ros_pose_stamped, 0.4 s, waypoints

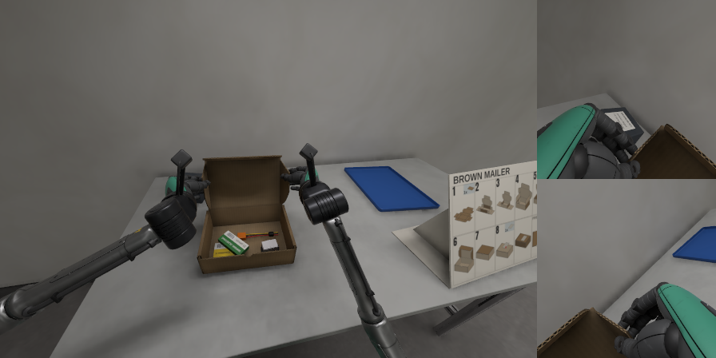R 589 -153 1001, 76 50 -42, 55 -83 1, 1, tips 15 40 124, 20 58 125, 4 55 126, -13 49 121, -28 51 110. L 588 87 1001, 77 -49 -42, -54 -84 -1, 3, tips 15 -36 125, 21 -56 126, 3 -53 126, -12 -46 121, -28 -48 109. Base. Head -10 26. Camera 156 -16 1294, 81 -16 -56, -17 -98 3
right_pose: {position: {x: 0.5888, y: -0.1534, z: 1.0009}, orientation: {x: -0.806, y: -0.245, z: -0.517, w: 0.153}}
right_gripper: {position: 0.0010}
right_thumb: {thumb_x: 0.0150, thumb_y: 0.0404, thumb_z: 0.1242}
right_index: {index_x: 0.0205, index_y: 0.0581, index_z: 0.1253}
right_middle: {middle_x: 0.0035, middle_y: 0.0546, middle_z: 0.1263}
right_ring: {ring_x: -0.0126, ring_y: 0.0493, ring_z: 0.1213}
right_little: {little_x: -0.0277, little_y: 0.0512, little_z: 0.1097}
left_pose: {position: {x: 0.5876, y: 0.0867, z: 1.0007}, orientation: {x: 0.809, y: -0.239, z: 0.517, w: 0.147}}
left_gripper: {position: 0.0034}
left_thumb: {thumb_x: 0.0151, thumb_y: -0.0360, thumb_z: 0.1246}
left_index: {index_x: 0.0212, index_y: -0.0558, index_z: 0.1264}
left_middle: {middle_x: 0.0034, middle_y: -0.0530, middle_z: 0.1265}
left_ring: {ring_x: -0.0124, ring_y: -0.0464, ring_z: 0.1215}
left_little: {little_x: -0.0280, little_y: -0.0484, little_z: 0.1094}
base: {forward: 0.0000, left: 0.0000, turn_left: 0.000}
head: {pan: -0.176, tilt: 0.453}

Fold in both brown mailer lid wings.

right_pose: {position: {x: 0.5900, y: -0.1488, z: 0.9995}, orientation: {x: -0.805, y: -0.252, z: -0.513, w: 0.160}}
right_gripper: {position: 0.0058}
right_thumb: {thumb_x: 0.0155, thumb_y: 0.0375, thumb_z: 0.1244}
right_index: {index_x: 0.0205, index_y: 0.0607, index_z: 0.1258}
right_middle: {middle_x: 0.0033, middle_y: 0.0574, middle_z: 0.1267}
right_ring: {ring_x: -0.0124, ring_y: 0.0524, ring_z: 0.1217}
right_little: {little_x: -0.0277, little_y: 0.0537, little_z: 0.1097}
left_pose: {position: {x: 0.5883, y: 0.0818, z: 0.9998}, orientation: {x: 0.807, y: -0.242, z: 0.516, w: 0.157}}
left_gripper: {position: 0.0079}
left_thumb: {thumb_x: 0.0154, thumb_y: -0.0332, thumb_z: 0.1245}
left_index: {index_x: 0.0215, index_y: -0.0573, index_z: 0.1265}
left_middle: {middle_x: 0.0032, middle_y: -0.0558, middle_z: 0.1265}
left_ring: {ring_x: -0.0124, ring_y: -0.0489, ring_z: 0.1215}
left_little: {little_x: -0.0280, little_y: -0.0510, little_z: 0.1094}
base: {forward: 0.0002, left: 0.0001, turn_left: 0.000}
